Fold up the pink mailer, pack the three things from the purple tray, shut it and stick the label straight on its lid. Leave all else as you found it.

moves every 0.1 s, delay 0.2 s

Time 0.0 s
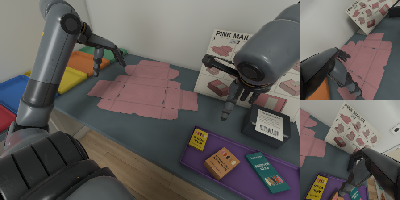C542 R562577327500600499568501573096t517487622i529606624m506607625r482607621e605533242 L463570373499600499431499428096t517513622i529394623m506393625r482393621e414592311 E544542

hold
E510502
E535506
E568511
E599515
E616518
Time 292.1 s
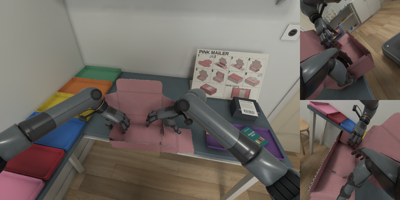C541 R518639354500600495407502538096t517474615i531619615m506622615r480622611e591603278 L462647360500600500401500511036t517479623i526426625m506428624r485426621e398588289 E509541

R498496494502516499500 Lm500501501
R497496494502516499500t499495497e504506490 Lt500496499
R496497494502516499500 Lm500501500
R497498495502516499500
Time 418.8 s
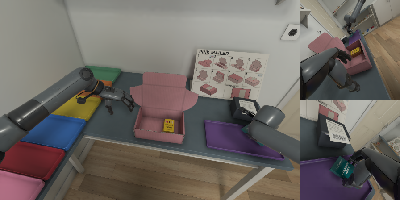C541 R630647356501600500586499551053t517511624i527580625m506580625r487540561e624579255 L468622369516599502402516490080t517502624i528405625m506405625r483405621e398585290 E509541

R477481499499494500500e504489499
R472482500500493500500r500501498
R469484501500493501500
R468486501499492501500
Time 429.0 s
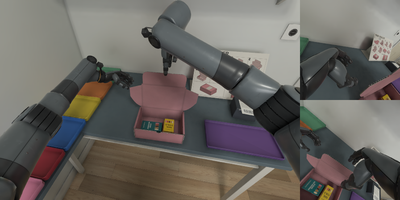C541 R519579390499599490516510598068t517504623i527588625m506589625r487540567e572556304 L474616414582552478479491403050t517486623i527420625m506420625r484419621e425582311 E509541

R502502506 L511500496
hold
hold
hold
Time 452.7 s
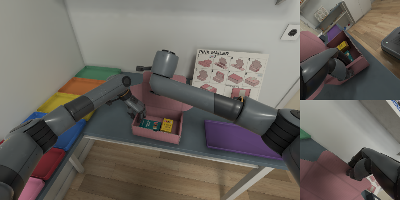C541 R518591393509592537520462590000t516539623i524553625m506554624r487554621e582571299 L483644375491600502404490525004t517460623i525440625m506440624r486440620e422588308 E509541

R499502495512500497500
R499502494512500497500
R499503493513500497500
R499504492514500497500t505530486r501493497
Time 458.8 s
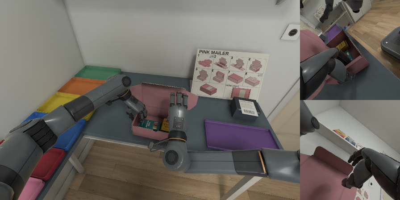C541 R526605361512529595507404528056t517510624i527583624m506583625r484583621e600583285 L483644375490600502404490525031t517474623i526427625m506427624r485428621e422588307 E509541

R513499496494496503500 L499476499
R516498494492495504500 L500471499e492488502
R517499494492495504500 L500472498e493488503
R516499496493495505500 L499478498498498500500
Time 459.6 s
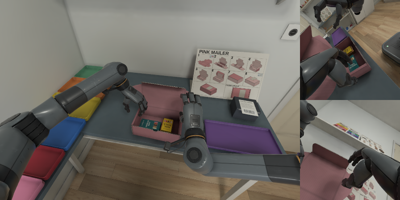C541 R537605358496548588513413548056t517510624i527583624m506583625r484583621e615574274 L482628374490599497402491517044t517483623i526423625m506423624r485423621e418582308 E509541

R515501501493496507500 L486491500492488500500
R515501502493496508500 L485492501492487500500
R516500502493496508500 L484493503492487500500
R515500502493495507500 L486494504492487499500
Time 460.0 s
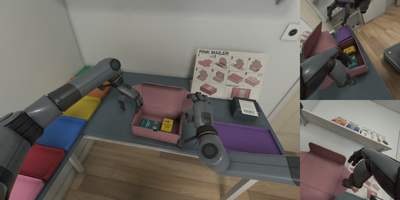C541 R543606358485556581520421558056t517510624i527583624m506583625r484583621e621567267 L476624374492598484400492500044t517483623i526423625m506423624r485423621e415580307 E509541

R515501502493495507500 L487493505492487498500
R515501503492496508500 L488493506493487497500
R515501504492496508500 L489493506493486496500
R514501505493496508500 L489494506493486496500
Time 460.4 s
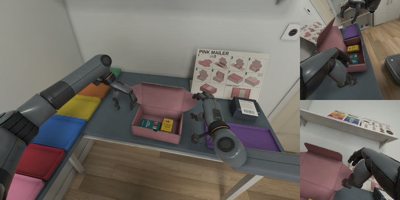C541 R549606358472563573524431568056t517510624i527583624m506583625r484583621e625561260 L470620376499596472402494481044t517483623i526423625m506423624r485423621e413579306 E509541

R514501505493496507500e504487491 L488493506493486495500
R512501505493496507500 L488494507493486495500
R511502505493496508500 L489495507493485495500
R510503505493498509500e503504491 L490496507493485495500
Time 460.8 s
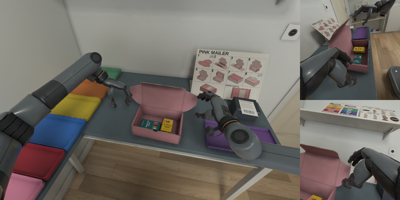C541 R555607360461566564527442577056t517510624i527583624m506583625r484583621e627556255 L466618379514592462408497461044t517483623i526423625m506423624r485423621e410579305 E509541

R511501506494500509500e503508491 L490495508492486495500e494499497
R509501506494501509500e502508493 L490494508492486495500e495496497
R509500506494501509500e501508495 L491494507493485495500
R508502505495501509500e501509495 L492496506493485495500
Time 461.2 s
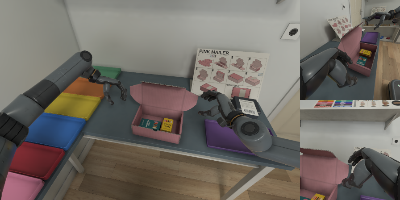C541 R559607363451566557533454582056t517510624i527583624m506583625r484583621e628558252 L461615382529585457419498441044t517483623i526423625m506423624r485423621e408578303 E509541

R508502505495501509500e501509495 L493496506493486495500
R509501506495501508500e500510496 L494496506494486495500
R509502507495502508500e500510496 L495496506495486494500
R508502506495502508500e500511497 L495496505496486494500
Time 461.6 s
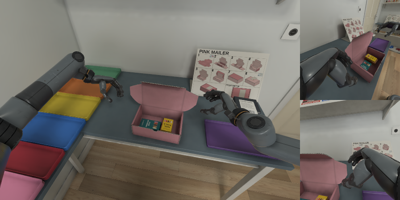C541 R562608365443563552539466585056t517510624i527583624m506583625r484583621e629562249 L459613385545578457434497425044t517483623i526423625m506423624r485423621e405579300 E509541

R507503506495501508500e500511497 L495497506497485493500
R507502507495501508500e499510499 L497497507498485493500
R506502508496501508500 L497497508499486493500
R506503508496501508500 L499498508499486493500
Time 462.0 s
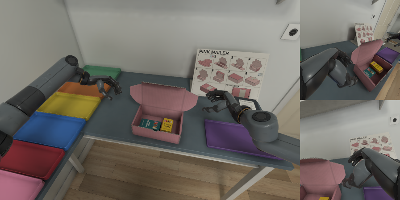C541 R565608368436560548544478587056t517510624i527583624m506583625r484583621e629567249 L457611388562570465452499412044t517483623i526423625m506423624r485423621e400580295 E509541

R505502508496502508500 L501498508498486493500
R504502508496502507500e498505504 L501497509498487494500
R502503508497503506500e498507504 L501498509498487494500
R500503509497504506500e497508506 L502500508499487494500
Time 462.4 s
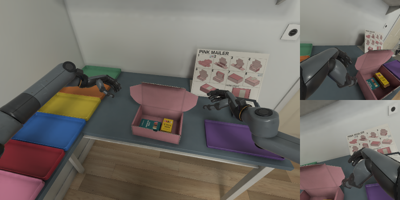C541 R567609372430555546548489587056t517510624i527583624m506583625r484583621e628569250 L458610392575563478471500404044t517483623i526423625m506423624r485423621e397582291 E509541

R498503511498504506500 L503501508499488494500
R495503512498504506500 L503500508499488494500
R495504512498504506500e494512509 L504501506499488494500
R496502508499503504500e495511506 L508501505500489495500
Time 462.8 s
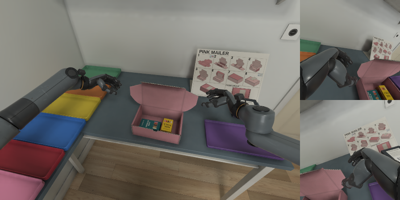C541 R566611376427550548554498584056t517510624i527583624m506583625r484583621e626573254 L459610396583555492490500401044t517483623i526423625m506423624r485423621e395583288 E509541

L512502504500489496500
L515501503500489496500
L516500503500490496500
L512499502501494497500e499496501
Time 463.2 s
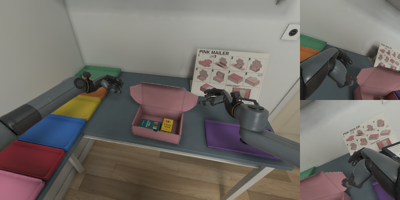C541 R565611378427548549556500583056t517510624i527583624m506583625r484583621e625576255 L464610399587549506507500400044t517483623i526423625m506423624r485423621e394583287 E509541

hold
L500500500500499499500
hold
hold
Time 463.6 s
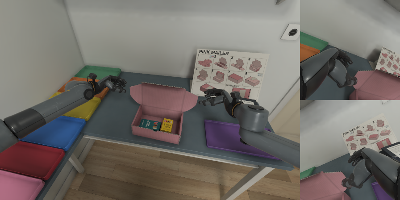C541 R565611378427548549556500583056t517510624i527583624m506583625r484583621e625576255 L467610399588547511512500401044t517483623i526423625m506423624r485423621e393582287 E509541

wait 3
R500499500
hold
hold
R495501501t500501500i500498501m500498500r500498500 L505501499t500498500i500502500m500501500r500501500
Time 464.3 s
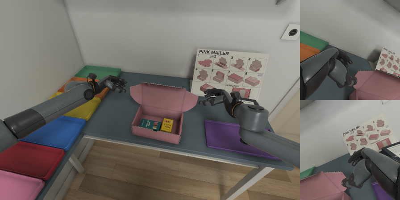C541 R565611379427548549556500583056t517510624i527583624m506583625r484583621e625576255 L467610399588547511513500401044t517483623i526423625m506423624r485423621e393582287 E509541

R490501502t500507500i499492501m500493500r501493500 L510501499t500495500i499505500m500505500r501507500
R488502504t500512500i499488500m500488500r501488500e495511505 L513502499i499505500r501510500
R487503504t500511500i499488500m500488500r501488500e493515505 L515503499t500496500i499506500m500505500r500504500
R485503504t500511500i499494500m500495500r500495500e492515505 L516503499t500497500i499506500m500505500r500504500
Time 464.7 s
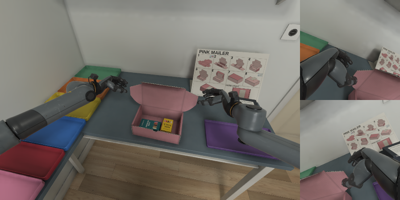C541 R562611379427548549556500583049t517513624i526578625m506579625r485579621e623578257 L469610399588547511513500401038t517481623i526426625m506426624r485426621e395583287 E509541

R486502504t500503500i500495500m500495500r500495500 L515502499t500497500m500505500
R488503504t500504500 L513502499t500497500r500503500
R489502503t500502499i500497499m500498499 L511502499t500497500
R494501502t501507498i500495499m500498499 L506501500t500499500i500502500
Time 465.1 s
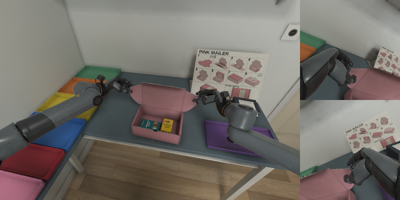C541 R556613381427548549556500583028t517524624i525569625m506569625r485569621e620583259 L476612399588547511513500401028t517477623i525432625m506432624r486432621e398588289 E509541

Rt500501500i500499500m500499500 Lt500495499i500504499m500502500
Ri500501501m500500501 Lt499500500i500501500m500500501
Lt500499500i500499500m500499500
Rt500502500i500498500m500498500r500497500 Lt500500501i500502500m500503500r500502500
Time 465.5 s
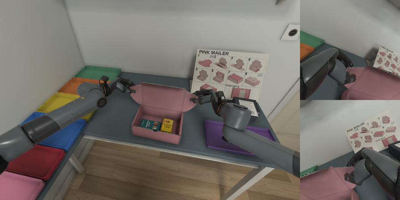C541 R554613382427548549556500583022t517528623i525565624m506567624r486567621e620584260 L478612399588547511513500401022t517474623i525435624m506434624r486433621e399589289 E509541

Rt500505500i499494500m500494500r500495500 Lt500496501i500505500m500506500r500504500
Rt500505500r500495500 Lt500496500m500505500r500504500
Rt500505500i499494500m500495500r500495500 Lt500495500i500505500m500506500r500504500
Rt500505500i499494500m500494500r500495500 Lt500494500i500505500m500506500r500504500
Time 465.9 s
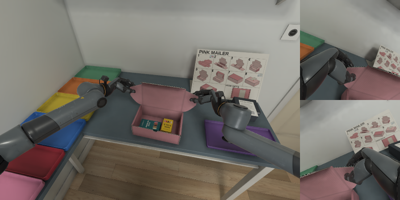C541 R554613382427548549556500583016t517530624i525562625m506563625r486563621e620584260 L478612399588547511513500401016t517471624i525438625m506438625r486436621e399589289 E509541

Rt500505500i499494500m500494500r500495500 Li500505500r500504500
Rt500505500i499493500m500494500r501494500 Lt500495500i500505500m500506500r500504500
Rt500505500m500494500r501494500 Lt500495500i499506500m500506500r500504500
Rt500501499i500498499m500499499r500498500 Lt500495500m500501500r500504500
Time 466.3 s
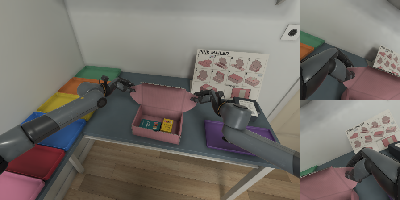C541 R554613382427548549556500583004t517535624i524555625m506556625r486558621e620584260 L478612399588547511513500401005t517465624i524444625m506444625r486441621e399589289 E509541

Rt501512496i499493497m500497498r500497499 Lt500495500r500504500
Rt503523490i499488494m500495496r500495498 Lt501489496i499506497m500505497r501508500
Rt504530486i499484492m500492496r500494498 Lt503478491i499513494m500510496r501509499
Lt504470485i499518491m500511495r500505498
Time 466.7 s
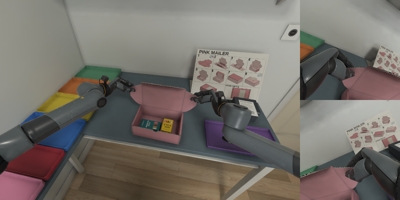C541 R554613382427548549556500583000t517538623i524551624m506554624r487555621e620584260 L478612399588547511513500401000t517462624i524447625m506446625r487446622e399589289 E509541

Ri499484492 Lt504470485r500506497
Lt504469485i499518492m500509496
Rr500495498 Lr500504498
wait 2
R500500498500503500500 L500501499500497500500
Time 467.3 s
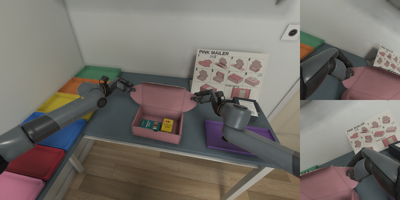C541 R554613382427548549556500583000t517538623i524552624m506553624r487554621e619584260 L478612399588547511512500401000t517462623i524448625m506448625r487447621e399589289 E509541

R499500497500506500500 L500500498500494500500
R499500496500507500500 L500500497499493500500
R499500496500508500500 L500500498500493500500
R498500496500509500500 L501500498500492500500
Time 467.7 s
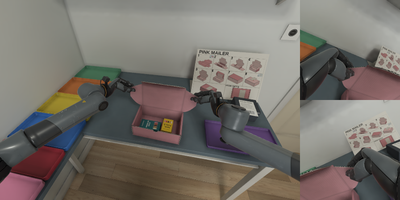C541 R554613381431548554561500579000t517538623i524552624m506553624r487554621e619586260 L479612398587547517519500402000t516462623i524448625m506448625r487447621e400595286 E509541

R498500495500509501500e495513498 L500501497500491500500
R497499494500509501500e492517497 L500500495500491500500e511522489
R496499494500510500500e491517499 L501500494500490500500e512520488
R496499494500510500500 L502501492500490500500e515521487
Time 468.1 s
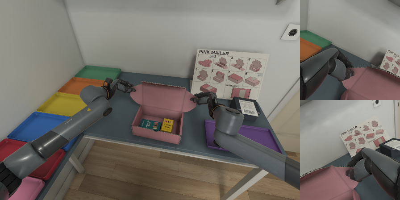C541 R553613379438547563571500570000t517538623i524552624m506553624r487554621e616592259 L479612397584547528531500405000t516462623i524449625m506448625r487446621e405604281 E509541

R494499494500510500500 L502501491499490499500
R493499494500511500500 L504501490499490499500
R492499494500510501500 L505500490500491500500
R493499496500506501500 L504500494500494500500
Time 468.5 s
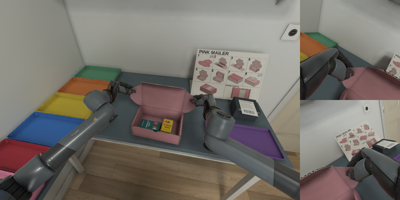C541 R551613377449548572582499558000t516538623i524551624m506553624r487554621e612597260 L479612394579547540545500411000t516461623i524448625m506447625r487446621e412613276 E509541

L503500498
Lt506470486
hold
L503500499
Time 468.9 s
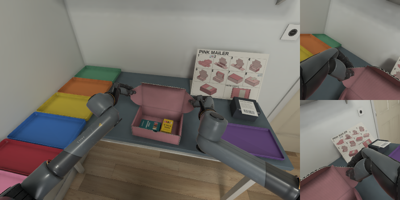C541 R550613376454548574585500553000t516539623i524552624m506553624r487554621e610599260 L479612392576547545550500414000t516461623i524448625m506448625r487446621e415616274 E509541

R495499499500502501500 L504500497500498499500
R493499498500504501500e489511502 L505500495500496499500
R492499498500505500500e485515502 L506499494500495500500
R491500498500506500500e484515504 L507499495500495500500
R490499498501506501500 L508500495500494499500
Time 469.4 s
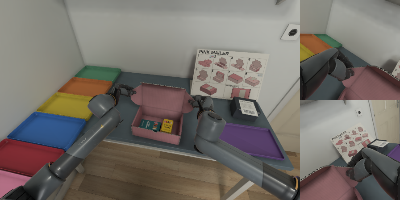C541 R549613376457548576587500549000t516539623i524552624m506553624r487554621e607603261 L480612391574547548554500416000t516461623i524448625m506448625r487447621e418618272 E509541

R489499498501506501500 L510500494500494499500
R488499499501507500500 L510500494500494499500
R487499499501507500500t505527487i499482491 L510500494501494499500
R487499500501506501500 L511501495501494499500
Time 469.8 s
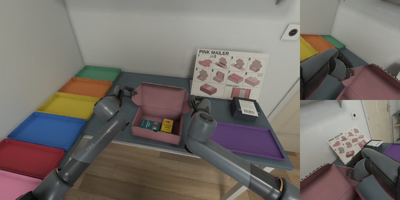C541 R547613375465548581592500539000t517539623i524553624m506552623r487552620e601607263 L482611389569547555563500422000t517461623i524448625m506448625r487449620e424622270 E509541

R487499500501506501500 L512501495501494499500
R487499501502506500500 L513501496500494499500
R486499502502505500500i498480490m500495498 L514501497500495499500
R486500503501504501500 L515501498501496499500
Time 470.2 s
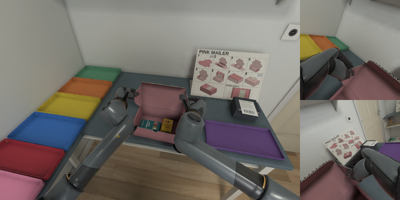C541 R544612375475546585596500528000t518539623i524553625m506552623r487550619e594610267 L484611387563545564571500430000t517461624i524447625m506449624r487450619e432625268 E509541

R486500503501503501500 L515501497501497499500
R488500502501501501500t503527487i498481491m500495498e487504504 L513501498
R491499502e493503501
hold
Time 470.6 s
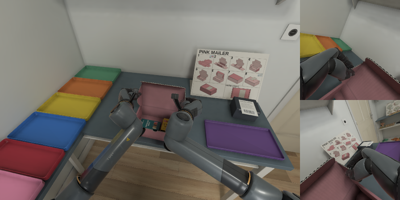C541 R541612375483545588598500519000t518539623i524555625m506553623r487549619e587612269 L487611386557544570577501437000t518461624i524446626m506448625r487451619e437626268 E509541

hold
Rt502520492i499483493m500496499 Lt502476489i499517492m500507497
Rt501516494i499485494m500497499 Lt501480492i499515494m500505498r500499501
Rt501513495i499487495m500498500r500501500 Lt501483494i499513495
Rt500511496i499488495m500499500 Lt500486495i499512496m500504499
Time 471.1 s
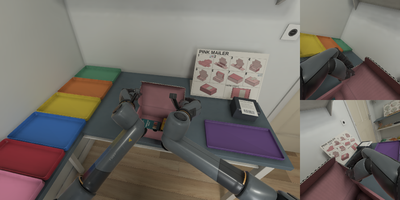C541 R541612375484545588598500518000t518539623i524555625m506554624r487550619e587612269 L487611386556544570578501437000t518461624i524445626m506447625r487451619e437626268 E509541

Rt500509497i499488496r500502501 Lt500487496i499511496m500504499
Rt499508497i499488496m500499500 L507501500500503499500t500488496m500503499
Rt499507498i499489496 L507501500t499489496i499511496
Li499510496
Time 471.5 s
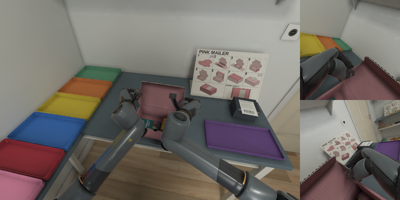C541 R540612375483545588598500519001t518539623i524557626m506555625r487551620e587612269 L488611386557544570577500436000t518462624i524445626m506447625r487450620e438627268 E509541

Rt499506498 Lt499490496
Rm500499500
R495500501 Lt499490497
R493500500501499500500 L507501497500502499500m500502500
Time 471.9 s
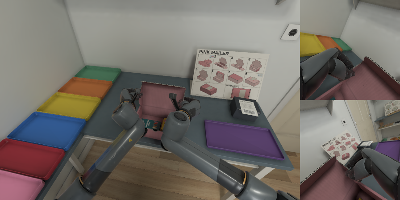C541 R540612375483545588598500519002t518538623i524557626m506555625r487551620e587612269 L488611386557544569577500436000t518463624i524445625m506447625r487450620e438627268 E509541

R492501497 L507503495501501499500i499509497
R492503495502499500500 L506504493501501499500e498502494
R492504493t499506498e495508492 L505505491502502498500m500503499e495502491
R492505492503498501500e494510488 L504507490502502498500t499490497
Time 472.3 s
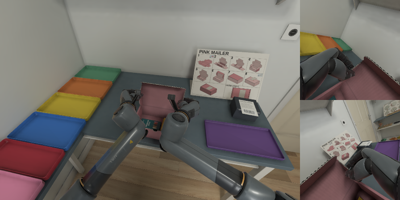C541 R539613374484543589598500518002t518537623i524557626m506555625r487551620e586613269 L488612385556542571578500438001t518463624i524444626m506446626r487450620e438627266 E509541

R492506491503497501500e496510487 L503507489502502498500
R493507491503497501500e498509487 L504508489502503498500
R493508492503497501500e498508487 L504509490502504498500
R493509493503497501500e497508487 L504509491502504497500
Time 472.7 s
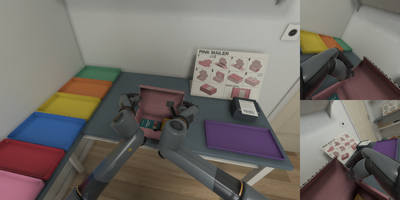C541 R538615370484539591598500518003t516536623i524558626m506555625r487551620e584617264 L487614380558538573578501438002t516463624i524443626m506445627r487450620e436628260 E509541

R494509494503497501500e497508487 L504509491
R494509495502497501500e497507487 L504509493501503498500
R494509496501497501500e497506489 L504509495501503498500
R495507499t503507498m500498499e498504494 L504507497500503499500
